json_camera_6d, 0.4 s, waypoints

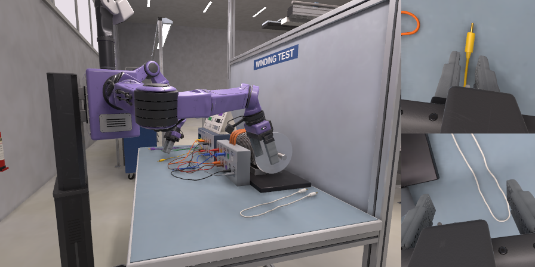R 220 75 755, 34 92 21, 21 14 -97, 94. L -205 104 1339, -33 91 -24, -74 -9 67, 22. Base. Camera 351, -1 -99 -14
{"right": {"position": [0.220, 0.075, 0.755], "rotation": [0.917, -0.372, 0.144, 0.209, 0.139, -0.968], "gripper": 0.094}, "left": {"position": [-0.205, 0.104, 1.339], "rotation": [-0.587, -0.403, -0.702, -0.737, -0.093, 0.669], "gripper": 0.022}, "base": [0.000, 0.000, 0.000]}

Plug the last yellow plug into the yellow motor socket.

{"right": {"position": [0.220, 0.075, 0.755], "rotation": [0.917, -0.373, 0.144, 0.209, 0.138, -0.968], "gripper": 0.094}, "left": {"position": [-0.226, 0.144, 1.326], "rotation": [-0.574, -0.394, -0.718, -0.755, -0.087, 0.650], "gripper": 0.022}, "base": [0.000, 0.000, 0.000]}
